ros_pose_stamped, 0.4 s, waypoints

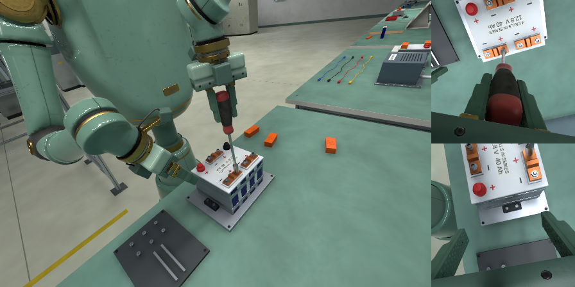R 346 -170 200, 1 50 -86, 100 -1 0, 94. L 404 -41 306, 8 0 -100, 49 87 4, 29. Base. Camera 680 -335 504, -61 55 -57, 73 66 -15
right_pose: {position: {x: 0.3462, y: -0.1696, z: 0.1995}, orientation: {x: -0.687, y: -0.678, z: -0.186, w: 0.183}}
right_gripper: {position: 0.0942}
left_pose: {position: {x: 0.4040, y: -0.0410, z: 0.3055}, orientation: {x: 0.254, y: 0.966, z: 0.010, w: 0.037}}
left_gripper: {position: 0.0295}
base: {forward: 0.0000, left: 0.0000, turn_left: 0.000}

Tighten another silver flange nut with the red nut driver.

right_pose: {position: {x: 0.3457, y: -0.1699, z: 0.1988}, orientation: {x: -0.687, y: -0.678, z: -0.186, w: 0.183}}
left_pose: {position: {x: 0.4025, y: -0.0423, z: 0.3035}, orientation: {x: 0.658, y: 0.752, z: 0.028, w: 0.029}}
left_gripper: {position: 0.0199}
base: {forward: 0.0003, left: 0.0003, turn_left: 0.000}
